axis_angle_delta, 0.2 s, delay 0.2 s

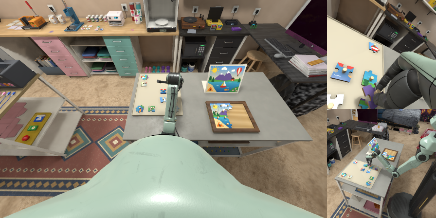R 679 -97 81, 0 -1 -100, 94 -35 1, 0, tips 20 41 148, 23 65 150, 8 54 76, -14 52 67. Base. Head 0 57. Camera 99 -18 723, 54 1 -84, 0 -100 -1

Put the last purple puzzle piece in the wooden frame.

position: -5.3 -7.7 0.2; rotation: 0.00 0.05 1.00 10.4; gripper: 0.0; thumb: 0.2 1.2 -0.4; index: 0.1 -1.2 -0.5; middle: 0.0 0.0 0.0; ring: 0.0 0.0 0.0
base: 0.0 0.0 0.0
